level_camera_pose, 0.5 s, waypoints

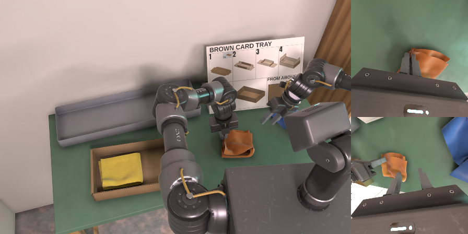R 352 1108 826, -43 90 -8, 87 43 24, 43. L 178 1184 809, 10 99 2, 98 -10 14, 4. Base. Camera 1203, -2 79 61, 100 2 0
R588777456457590492587543524043 L544796452510599502598490514004 B500500500

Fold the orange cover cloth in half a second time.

R588777457457590492587543524043 L545789452510600501598490514000
